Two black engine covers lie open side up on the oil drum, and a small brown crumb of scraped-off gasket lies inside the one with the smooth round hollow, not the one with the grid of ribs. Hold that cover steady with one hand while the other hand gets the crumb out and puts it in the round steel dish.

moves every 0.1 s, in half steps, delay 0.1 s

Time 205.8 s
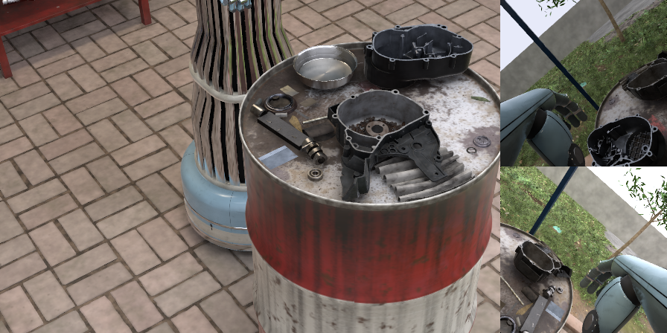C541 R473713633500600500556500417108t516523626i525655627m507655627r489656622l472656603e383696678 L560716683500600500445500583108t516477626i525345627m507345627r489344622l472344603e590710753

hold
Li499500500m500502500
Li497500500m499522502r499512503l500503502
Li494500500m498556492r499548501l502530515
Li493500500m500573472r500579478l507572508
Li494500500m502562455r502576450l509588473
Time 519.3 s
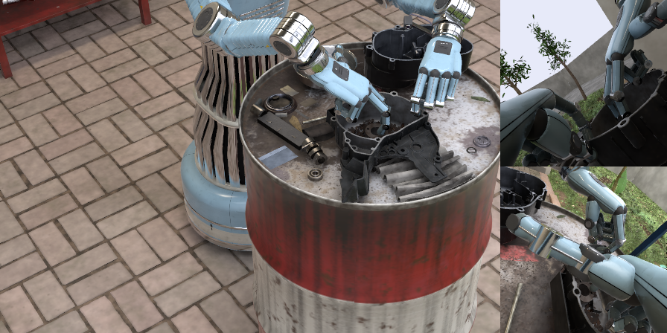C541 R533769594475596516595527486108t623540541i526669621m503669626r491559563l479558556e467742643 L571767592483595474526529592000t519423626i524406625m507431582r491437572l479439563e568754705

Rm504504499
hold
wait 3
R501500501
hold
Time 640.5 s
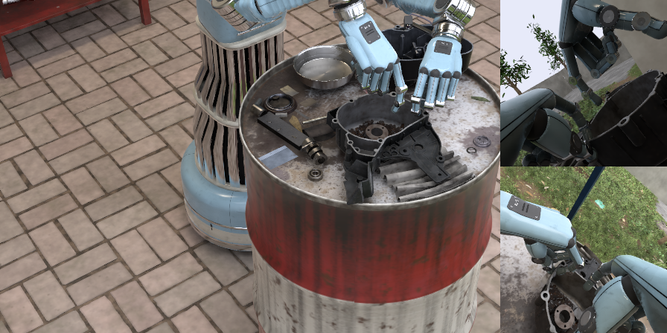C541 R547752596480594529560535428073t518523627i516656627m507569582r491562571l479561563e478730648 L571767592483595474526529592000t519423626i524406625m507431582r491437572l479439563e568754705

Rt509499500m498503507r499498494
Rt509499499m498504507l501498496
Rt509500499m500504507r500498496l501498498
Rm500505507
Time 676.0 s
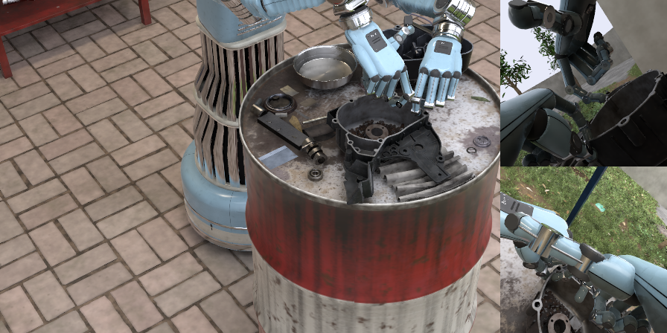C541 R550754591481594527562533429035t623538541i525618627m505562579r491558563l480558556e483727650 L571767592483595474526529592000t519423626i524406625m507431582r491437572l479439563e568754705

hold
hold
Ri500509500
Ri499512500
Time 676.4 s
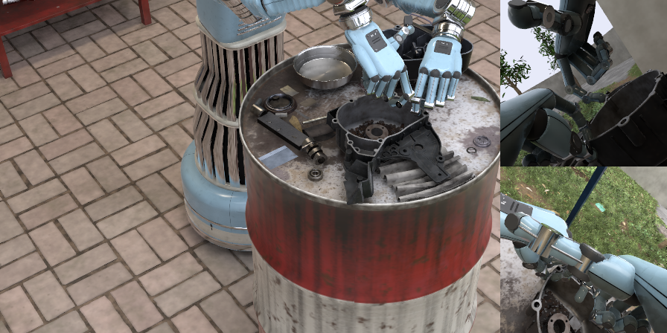C541 R550754591481594527562533429036t623538541i525619627m505562579r491558563l480558556e483727650 L571767592483595474526529592000t519423626i524406625m507431582r491437572l479439563e568754705

Ri499512500
Ri499513499
Ri500510499
Ri500508500
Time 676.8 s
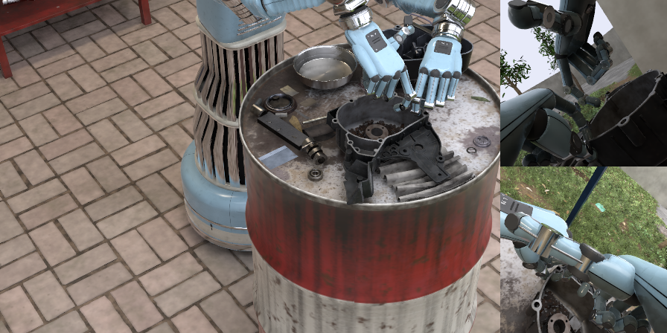C541 R550754591481594527562533429044t623538541i524636627m505562579r491558563l480558556e483727650 L571767592483595474526529592000t519423626i524406625m507431582r491437572l479439563e568754705

Ri500506500
Ri500505501
Ri500505500
Ri501504501
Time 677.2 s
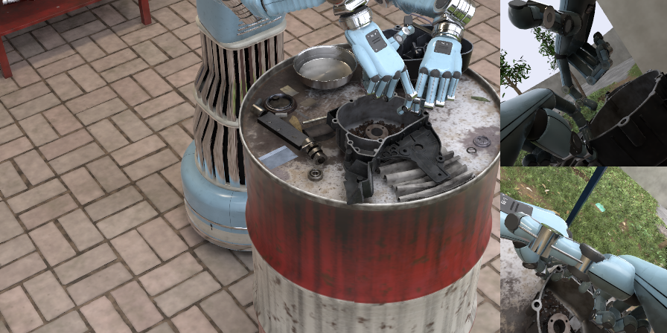C541 R550754591481594527562533429049t623538541i525646628m505562579r491558563l480558556e483727650 L571767592483595474526529592000t519423626i524406625m507431582r491437572l479439563e568754705

Ri501504500
Ri500504500
Ri500504500
Ri500504500
Ri500504500
Ri500504500
Ri500504500
R499502501i500503500
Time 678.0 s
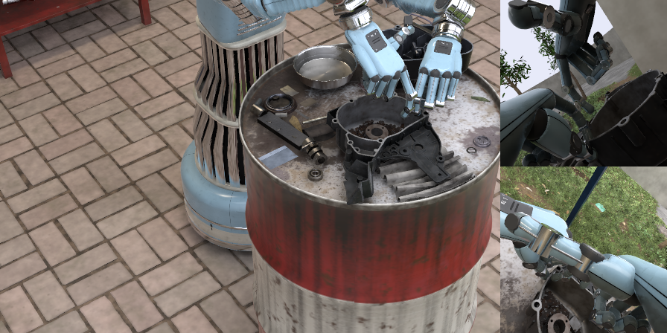C541 R550754591481594527562533429053t623538541i525654627m505562579r491558563l480558556e483727650 L571767592483595474526529592000t519423626i524406625m507431582r491437572l479439563e568754705

R481522503500492500500
R463544507500484497500
R461564505502484496500
R473574506503488497500
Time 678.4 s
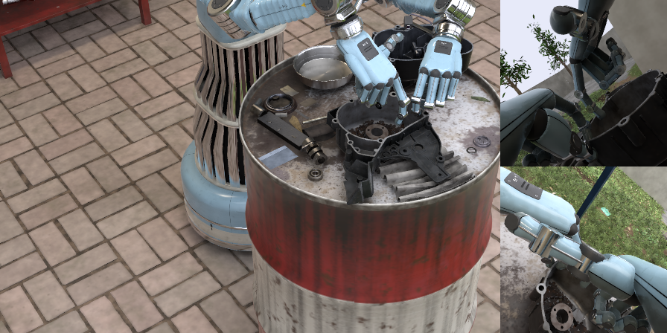C541 R543765592480595525569532435054t623538541i525655627m505562579r491558563l480558556e472737644 L571767592483595474526529592000t519423626i524406625m507431582r491437572l479439563e568754705

R487566506
R493550507501498501500
R494526505
R497510503
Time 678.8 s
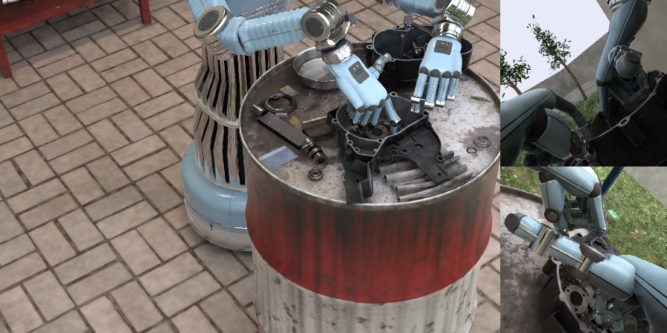C541 R542774593479594525570533437054t623538541i525655627m505562579r491558563l480558556e467746643 L572767592483595474526529592000t519423626i524406625m507431582r491437572l479439563e568754705

hold
hold
R501500501
R503502503
R503504503
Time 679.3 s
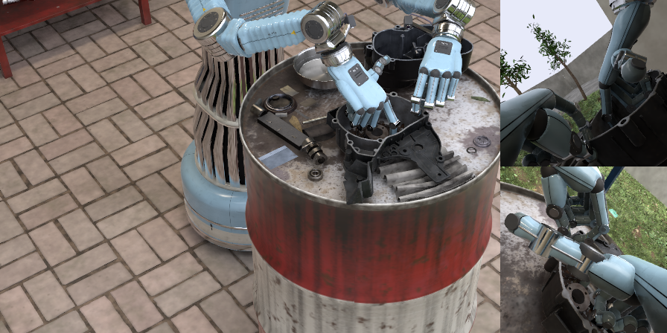C541 R542774593479594525570533437054t623538541i525655627m505562579r491558563l480558556e467746643 L571767592483595474526529592000t519423626i524406625m507431582r491437572l479439563e568754705

R501504504500498500500
R500502503500494497500
R500500500500490497500
R500500500500486497500
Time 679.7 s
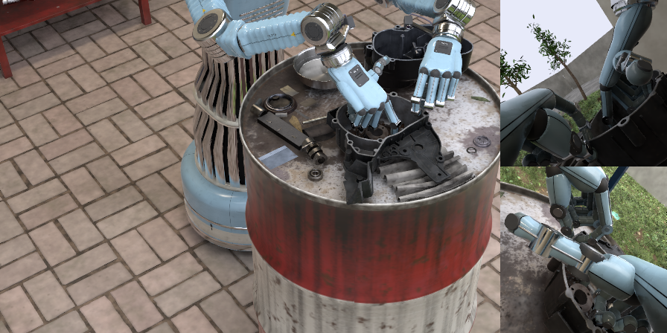C541 R542775593479595525573532440054t623538541i525655627m505562579r491558563l480558556e466747643 L571767592483595474526529592000t519423626i524406625m507431582r491437572l479439563e568754705

R501500501500486497500
R497500500500486497500
R499498499502482496500
R499500499502482496500
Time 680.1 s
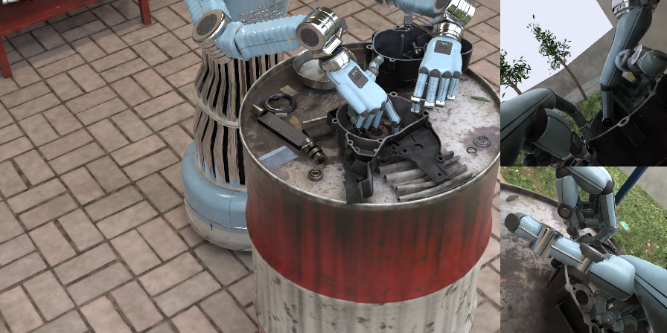C541 R542775593478595522581531450054t623538541i525655627m505562579r491558563l480558556e466747643 L571767592483595474526529592000t519423626i524406625m507431582r491437572l479439563e568754705

R500500500500482497500
R499500499500482497500
R499498499500480497500
R497500497500480497500
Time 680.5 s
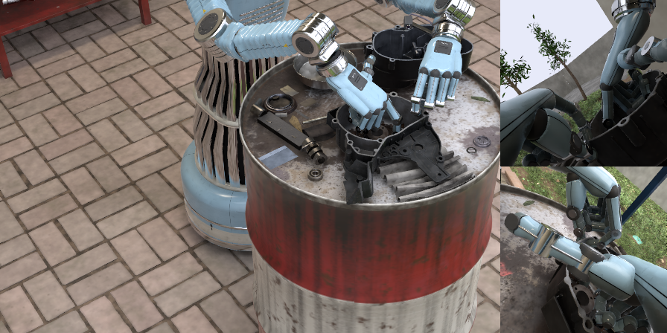C541 R542776592477595520588529462054t623538541i525655627m505562579r491558563l480558556e468746643 L571767592483595474526529592000t519423626i524406625m507431582r491437572l479439563e568754705

R499498499501482499500
R500498500501488499500
hold
hold
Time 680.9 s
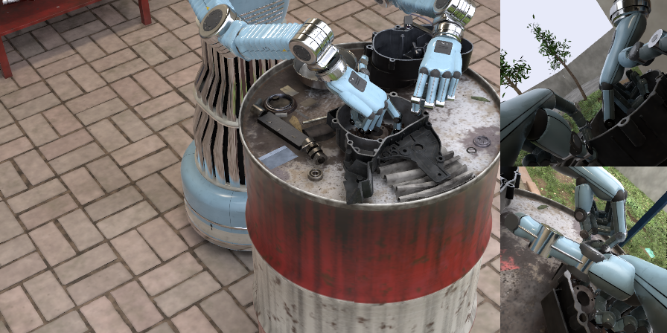C541 R542776592477596518591528471054t623538541i525655627m505562579r491558563l480558556e470745644 L571767592483595474526529592000t519423626i524406625m507431582r491437572l479439563e568754705

hold
R500482500499510501500
R503464500500520503500
R506454503498524504500
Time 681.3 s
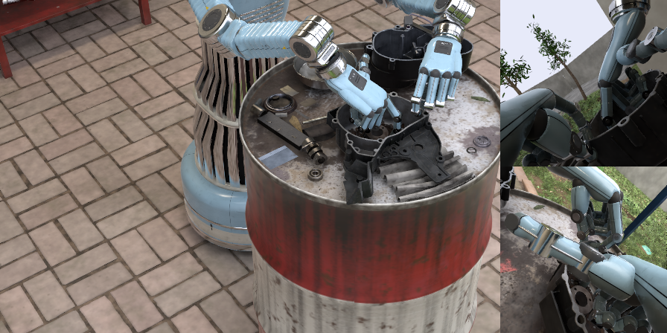C541 R542772592477595520589529464054t623538541i525655627m505562579r491558563l480558556e470743644 L571767592483595474526529592000t519423626i524406625m507431582r491437572l479439563e568754705

R507456507498526504500e497474500
R505458509500526506500
R504458507500526506500
R508460506498526504500
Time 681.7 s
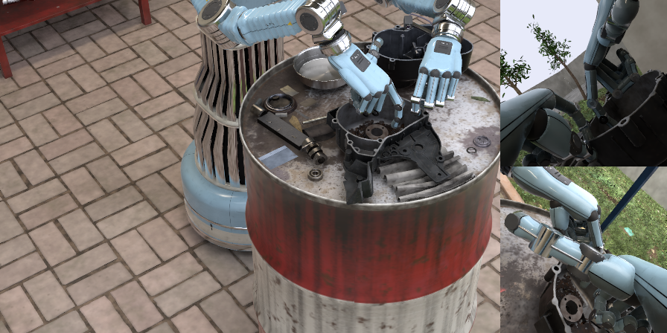C541 R543763593478595524579532447054t623538541i525655627m505562579r491558563l480558556e470737644 L572767592483595474526529592000t519423626i524406625m507431582r491437572l479439563e568754705

R510462508498526504500
R511462509500526506500
R511466509500524506500
R510472508498520504500
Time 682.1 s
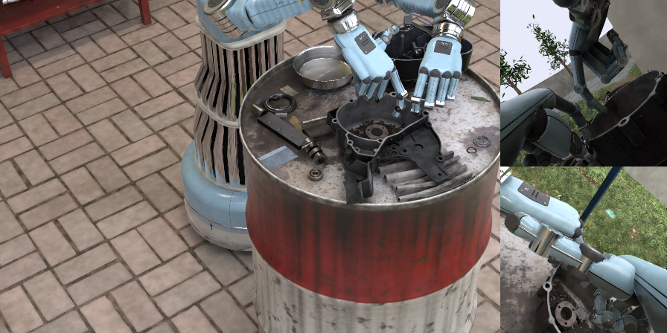C541 R546755595479594527565534432054t623538541i525655627m505562579r491558563l480558556e475731646 L572767592483595474526529592000t519423626i524406625m507431582r491437572l479439563e568754705

R507480505500514503500
R505488503499508501500
hold
hold
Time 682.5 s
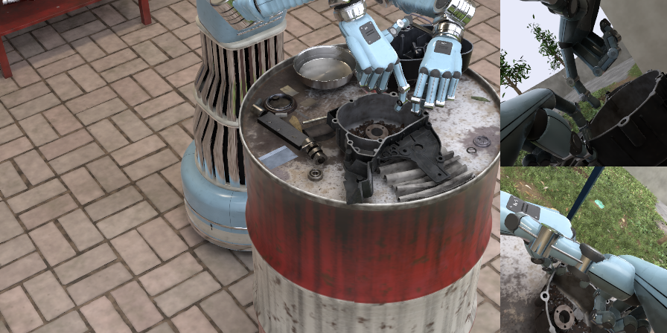C541 R547752596480594528560534428054t623538541i525655627m505562579r491558563l480558556e477729648 L571767592483595474526529592000t519423626i524406625m507431582r491437572l479439563e568754705

hold
hold
Rt489492532i492494500m501507503r499505509l500503507
Rt467487560
Rt439487572i493494500
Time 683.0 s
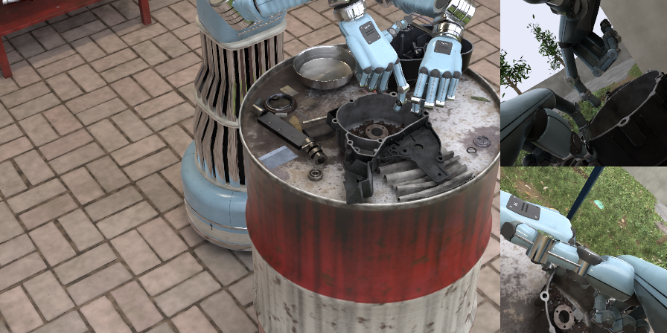C541 R547752596480594528560534428062t614531571i518651627m506567581r491561570l479560561e477729647 L571767592483595474526529592000t519423626i524406625m507431582r491437572l479439563e568754705

Rt414496556i498495500
Rt422504529i499495500
Rt451507510i500495500
Rt480505503i500495500
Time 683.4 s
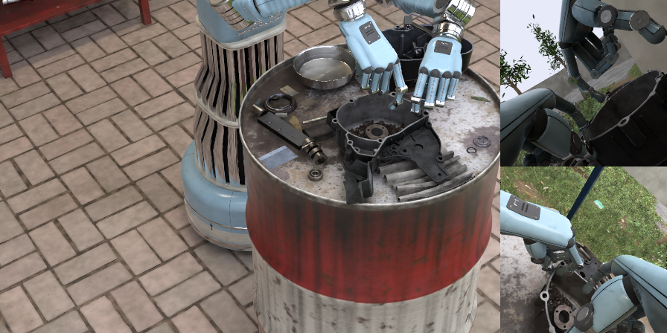C541 R547752596480594528560534428061t519530627i516644627m506569582r490563572l479561563e477729647 L571767592483595474526529592000t519423626i524406625m507431582r491437572l479439563e568754705

Rt495504500i500495500
Rt499506500i500495500
Ri500495500
Ri500495500
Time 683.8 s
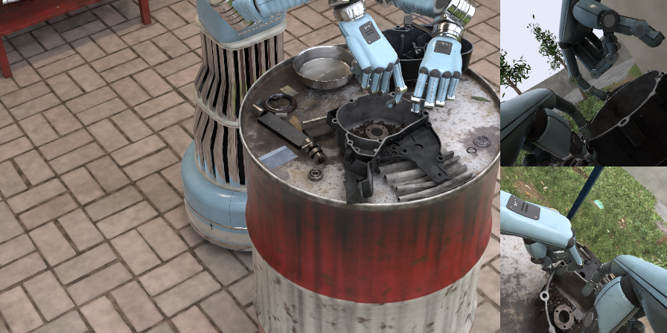C541 R547752596480594528560534428054t516533628i516638627m506569582r490563572l479561563e477729647 L571767592483595474526529592000t519423626i524406625m507431582r491437572l479439563e568754705

Rt500504499i500495500
Rt500503500i500495500
Ri500495500
Rt500504500i500495500
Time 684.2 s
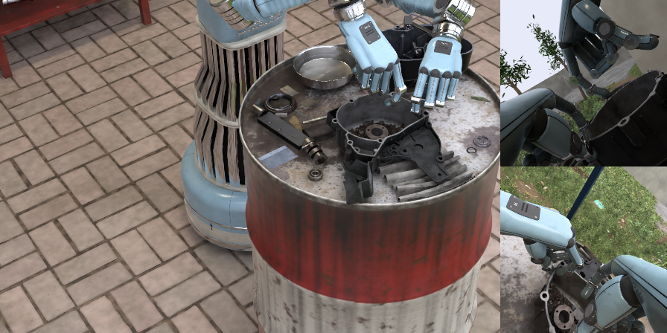C541 R547752596480594528560534428047t516537627i516632627m506569582r490563572l479561563e477729647 L571767592483595474526529592000t519423626i524406625m507431582r491437572l479439563e568754705

Rt500504500i500495500
Rt500504500i500495500
Rt500505500i500495500
Rt500505500i500495500
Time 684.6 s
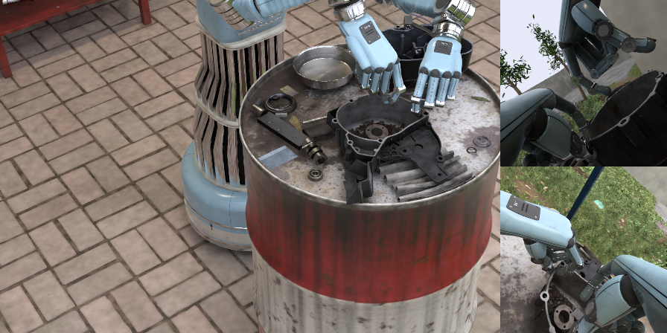C541 R547752596480594528560534428037t517544628i516625627m506569582r490563572l479561563e477729647 L571767592483595474526529592000t519423626i524406625m507431582r491437572l479439563e568754705

Rt500505500i500495500
Rt499505500i500495500
Rt499505500i500495500
Rt499505500i500495500
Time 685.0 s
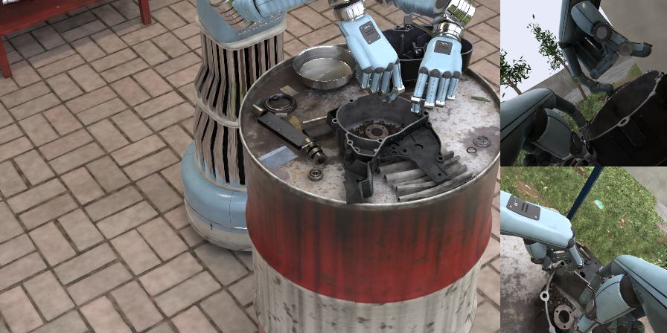C541 R547752596480594528560534428029t516549628i516620627m506569582r490563572l479561563e477729647 L571767592483595474526529592000t519423626i524406625m507431582r491437572l479439563e568754705

Rt500505500i500495500
Rt500505500i500495500
Rt500505500i500495500
Rt500505499i500495500
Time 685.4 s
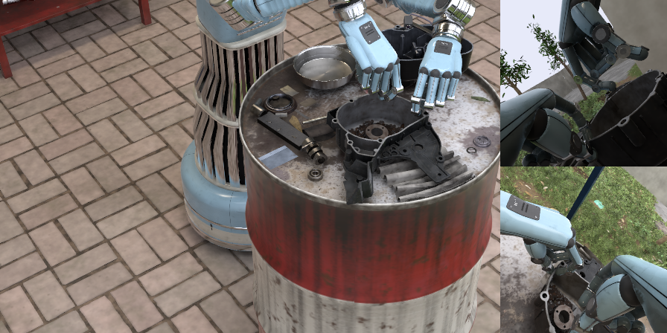C541 R547752596480594528560534428021t517554628i516614627m506570582r490563572l479561563e477729647 L571767592483595474526529592000t519423626i524406625m507431582r491437572l479439563e568754705

Rt500505499i500495500
Rt500505499i500495500
Rt499505499i500495500
Rt499505499i500495500
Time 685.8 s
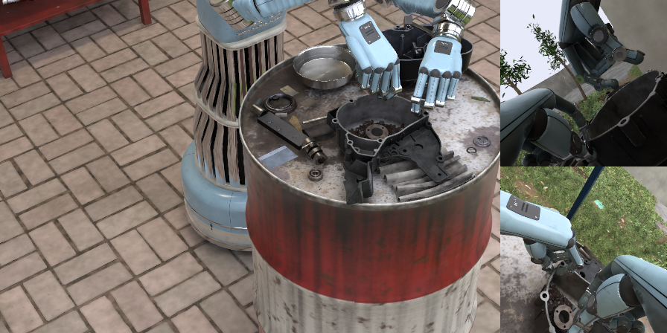C541 R547752596480594528560534428012t517561627i516609627m506570582r490563572l479561563e477729647 L571767592483595474526529592000t519423626i524406625m507431582r491437572l479439563e568754705

Rt499505499i500495500
Rt499505499i500495500
Rt499505501i500495500
Rt499505500
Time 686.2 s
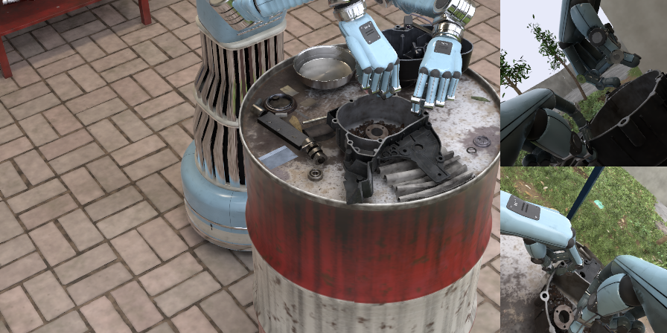C541 R547752596480594528560534428004t517567627i517605627m507569581r490563572l479561563e477729647 L571767592483595474526529592000t519423626i524406625m507431582r491437572l479439563e568754705

Rt499505500i500495500
Rt499505499
Ri500495500
hold
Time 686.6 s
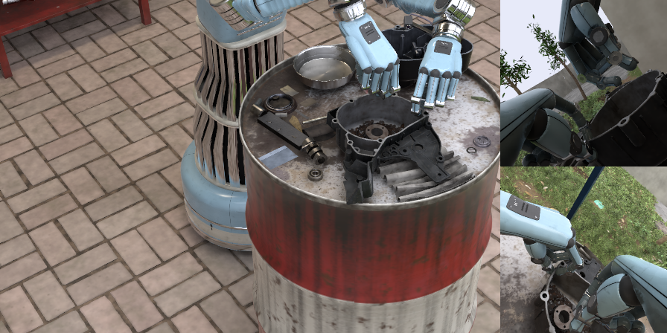C541 R547752596480594528560534428000t518573627i517602628m507569581r490563572l479561563e477729647 L571767592483595474526529592000t519423626i524406625m507431582r491437572l479439563e568754705

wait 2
Rt499500501i500499500
Rt499502500i501493498m501500498r500500498l501500499
Rt498498502i500497500m501500500r500500499l501500500
Rt498502499i500497500
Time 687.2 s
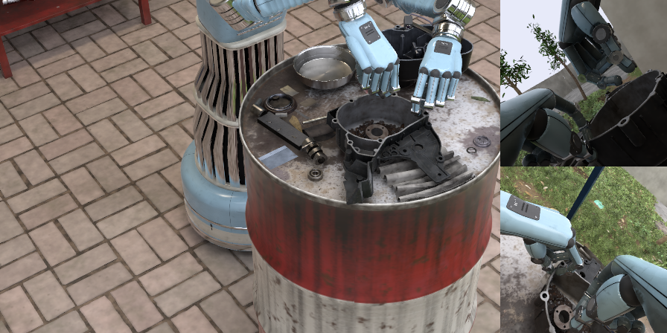C541 R547752596480594528560534428000t519576627i517599627m507567582r490563571l479561562e477729647 L571767592483595474526529592000t519423626i524406625m507431582r491437572l479439563e568754705

Rt498504498i500497499m500502499
Rt498506498i500499500m500502500r500500501
Rt498504499i500499500
hold
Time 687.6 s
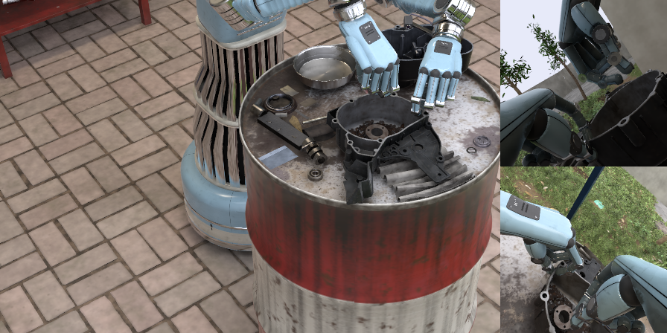C541 R547752596480594528560534428000t519579626i517600628m507568582r491563572l479561563e477729647 L571767592483595474526529592000t519423626i524406625m507431582r491437572l479439563e568754705

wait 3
Rt507496501m498504507r500498494l501498496
Rt506478504
Rt506483504m498504507l501498496
Rt507483503m499504507r500498495l501498497
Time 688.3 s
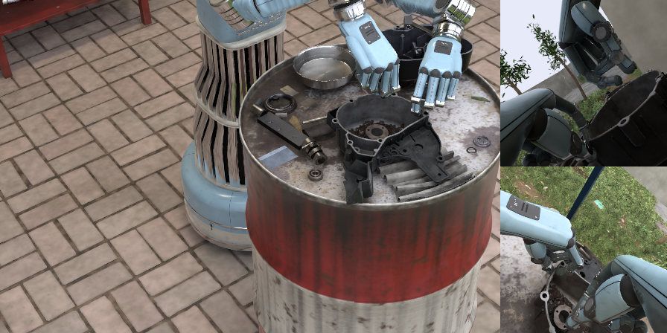C541 R547752596480594528560534428005t525564630i518602628m505570587r491561567l479559559e477729647 L571767592483595474526529592000t519423626i524406625m507431582r491437572l479439563e568754705

Rt507483501m499504507r500498496
Rt507483500m499505507l501499498
Rt507483499m500505507
Rt507483498m500505507
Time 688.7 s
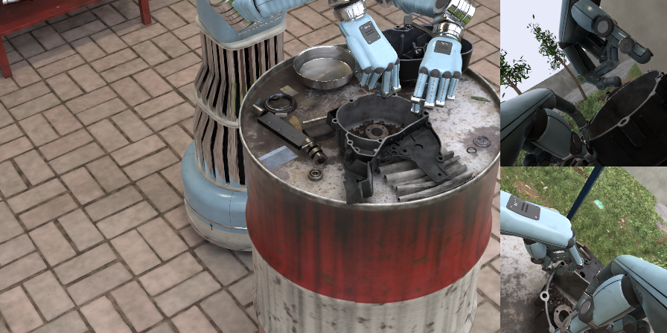C541 R547752596480594528560534428025t533546630i518603628m505571593r491558564l479558556e477729647 L571767592483595474526529592000t519423626i524406625m507431582r491437572l479439563e568754705

Rt508483497m500506507r499500499
Rt508483496m500506507
Rt507484495m500506507
Rt508490496m500507507
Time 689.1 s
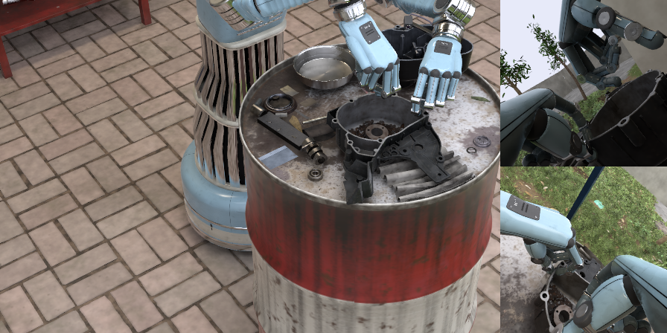C541 R547752596480594528560534428049t544524626i518603628m505575601r491558563l479558556e477729647 L571767592483595474526529592000t519423626i524406625m507431582r491437572l479439563e568754705

Rt508495496m500507507
Rt508496496m500507507
Rt508496496m500508507
Rt508494495m500508506
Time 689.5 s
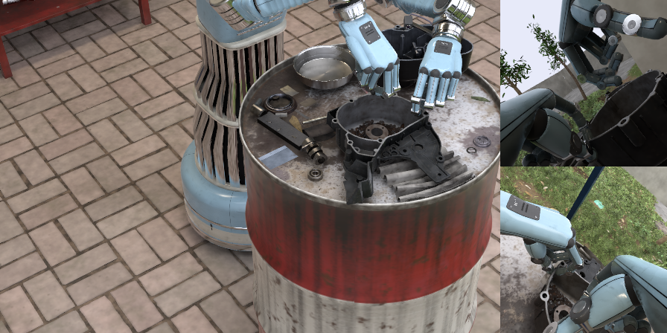C541 R547752596480594528560534428055t554520621i518601628m505581609r491558563l479558556e477729647 L571767592483595474526529592000t519423626i524406625m507431582r491437572l479439563e568754705

Rt508494495m500508506
Rt508495495m500509506
Rt508499496m501507505
Rt508500496m501506505
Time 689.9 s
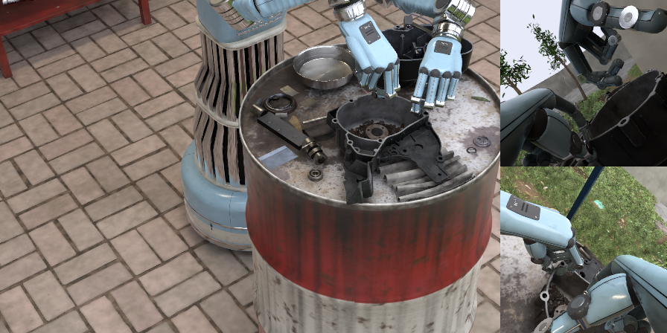C541 R547752596480594528560534428061t564517617i518601628m505587614r491558563l479558556e477729647 L571767592483595474526529592000t519423626i524406625m507431582r491437572l479439563e568754705

Rt508500496m501505505
Rt508500496
Rt508500495m501505504
Rt508499494m501505504
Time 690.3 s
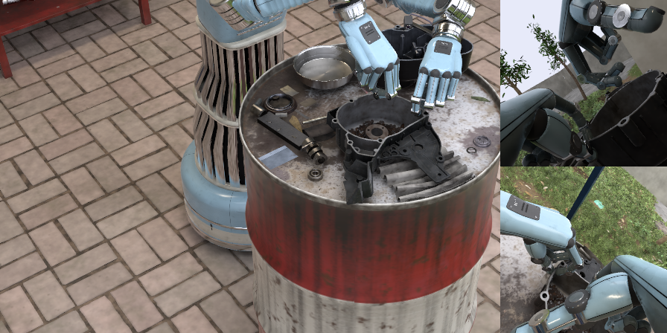C541 R547752596480594528560534428059t574520612i519602628m506589618r491558563l479558556e477729647 L571767592483595474526529592000t519423626i524406625m507431582r491437572l479439563e568754705

Rt507498494m501505504
Rt507499494m501505504
Rt507499494m501505504
Rt507498493m501505504
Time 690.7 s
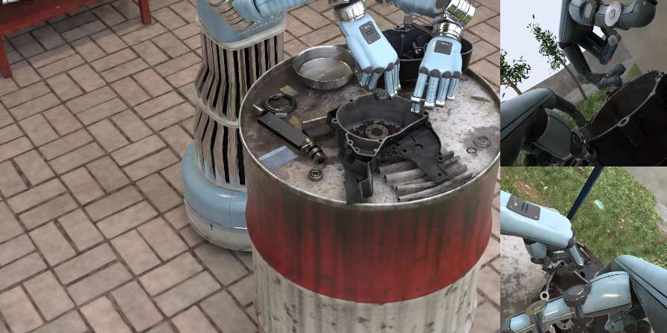C541 R547752596480594528560534428063t583517604i519602628m506590621r491558563l479558556e477729647 L571767592483595474526529592000t519423626i524406625m507431582r491437572l479439563e568754705

Rt507499493m501505504
Rt507500494m501506504
Rt507500494m501506504
Rt507501493
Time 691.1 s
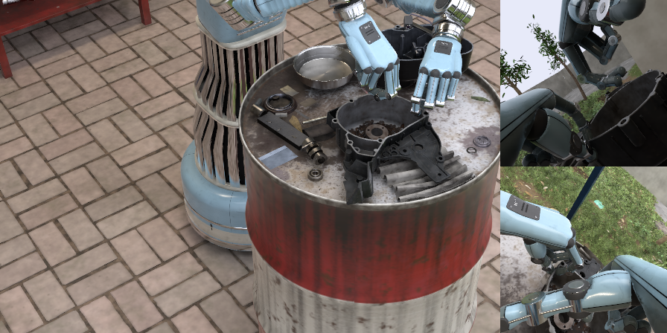C541 R547752596480594528560534428062t592519597i519602628m506593625r491558563l479558556e477729647 L571767592483595474526529592000t519423626i524406625m507431582r491437572l479439563e568754705

Rt507501493
Rt506501493
Rt506502493m501503501
Rt506501493
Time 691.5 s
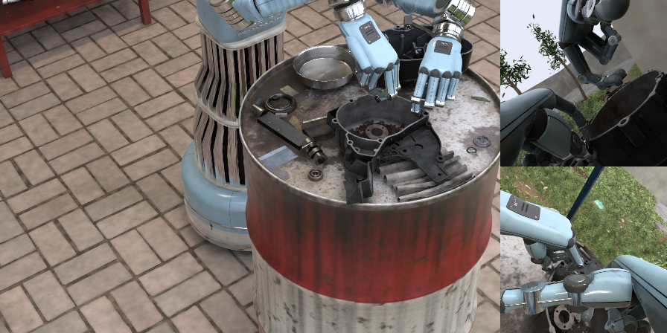C541 R547752596480594528560534428061t600521589i519601628m506595626r491558563l479558556e477729647 L571767592483595474526529592000t519423626i524406625m507431582r491437572l479439563e568754705

Rt505500493
Rt505500492
Rt505498492
Rt505501492
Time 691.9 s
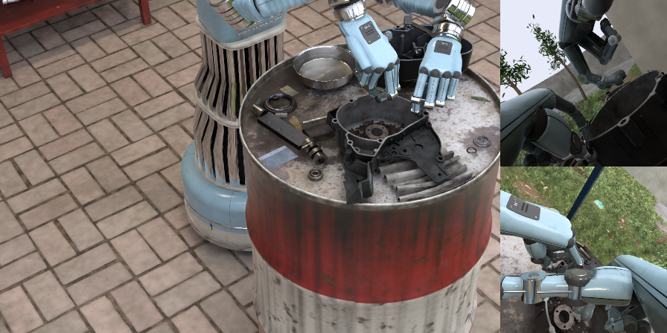C541 R547752596480594528560534428059t607523580i519599628m506597627r491558563l479558556e477729647 L571767592483595474526529592000t519423626i524406625m507431582r491437572l479439563e568754705

Rt505501492
Rt504499491
Rt504499491
Rt504499491
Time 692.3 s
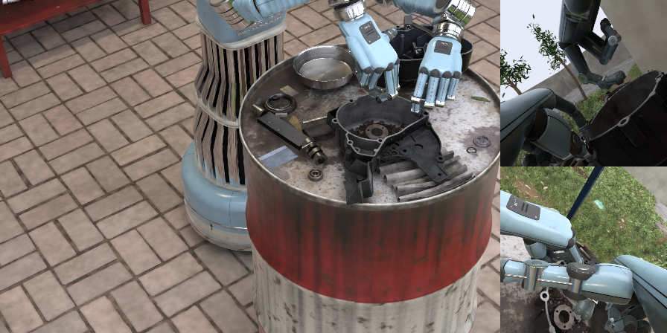C541 R547752596480594528560534428054t614527569i519598627m506598627r491558563l479558556e477729647 L571767592483595474526529592000t519423626i524406625m507431582r491437572l479439563e568754705

Rt503500491
Rt503499491
Rt503498490
Rt503500491
